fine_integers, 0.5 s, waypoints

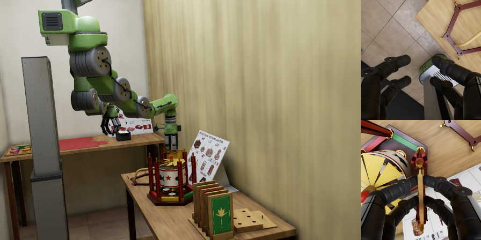R 487 217 219, -1 0 -100, 45 89 0, 2, tips 18 -9 146, 18 9 147, -18 9 147, -18 -9 147. L 223 592 287, -1 0 -100, 71 -71 0, 30, tips 18 23 147, 18 -23 147, -18 -23 147, -18 23 147. Base. Camera -19 -1559 642, 30 94 -14, 95 -31 -6
48661,21713,21937,-7188,-30529,57,241,1802,-943,14614,1842,899,14681,-1842,930,14663,-1842,-905,14689,22324,59232,28712,29018,11989,-103,2996,1842,2314,14688,1842,-2283,14660,-1842,-2283,14660,-1842,2282,14658,0,0,0

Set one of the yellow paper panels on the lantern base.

48605,21674,20361,-6972,-30639,20,0,1801,-245,14290,1842,-179,14256,-1842,-138,14196,-1842,211,14254,22335,59190,28699,29026,11994,-101,3006,1842,2299,14711,1842,-2319,14630,-1842,-2319,14630,-1842,2321,14629,-6,20,-3
